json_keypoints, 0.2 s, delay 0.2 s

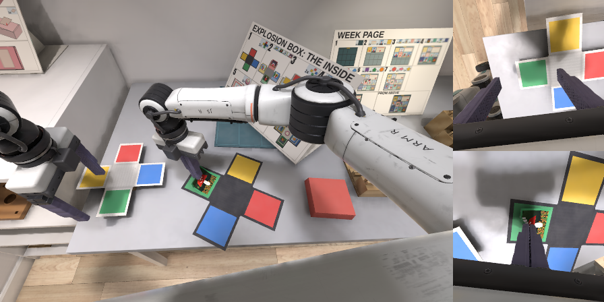R 449 24 42, -12 -17 -98, -56 -80 21, 0. L 398 278 116, 0 0 -100, 99 -11 0, 108. Base. Head -10 54. Camera 142 -13 564, 58 -10 -81, -17 -98 0
{"right": {"points": [463.4, 45.0, 159.4, 454.6, 32.5, 40.0, 443.2, 16.2, 44.3]}, "left": {"points": [398.0, 278.4, 236.2, 461.8, 270.6, 116.3, 334.3, 285.1, 116.2]}, "base": [0.0, 0.0, 0.000], "head": [-0.173, 0.941]}

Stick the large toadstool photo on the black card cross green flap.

{"right": {"points": [465.0, 47.3, 150.6, 456.2, 34.7, 31.2, 445.0, 18.6, 35.4]}, "left": {"points": [397.7, 278.4, 236.4, 461.5, 270.7, 116.4, 334.1, 285.1, 116.3]}, "head": [-0.173, 0.940]}
